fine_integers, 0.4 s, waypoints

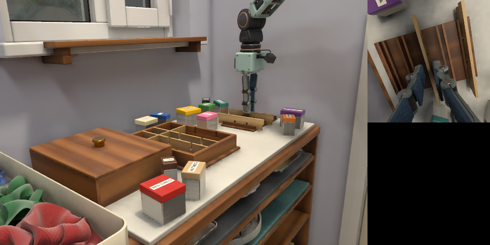R 585 -236 846, 0 0 -100, 0 100 0, 17. Camera 112 670 1080, 62 -74 -27, -77 -64 -3
58466,-23593,84577,53,31400,-39,1704

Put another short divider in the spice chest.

58487,-23600,83549,53,31385,-46,1702
